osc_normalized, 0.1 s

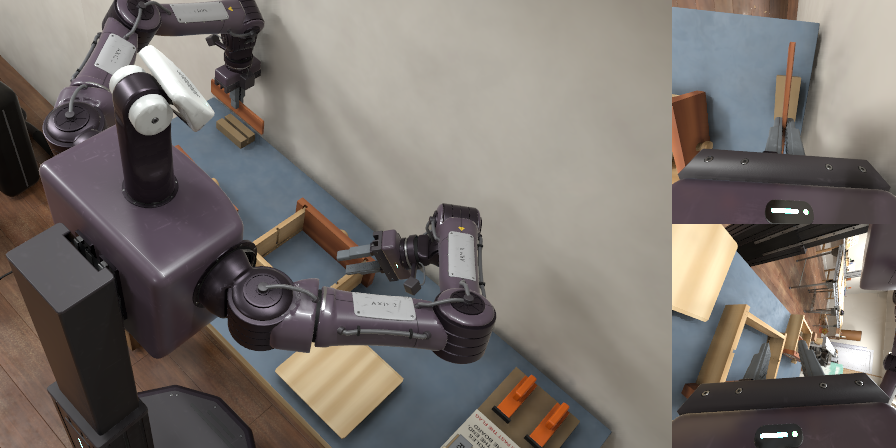R 399 -155 201, -53 69 -50, -30 39 87, 40. L 597 400 127, 0 0 -100, 100 -2 0, 5. Base. Camera -322 -585 1367, 52 35 -78, 68 -72 13

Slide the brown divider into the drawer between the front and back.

[0.000, 0.000, 0.000, 0.000, 0.000, 0.000, 0.28, -0.051, -0.124, 0.039, 0.000, -0.005, 0.000, 1.00, 0.000, 0.000, 0.000]
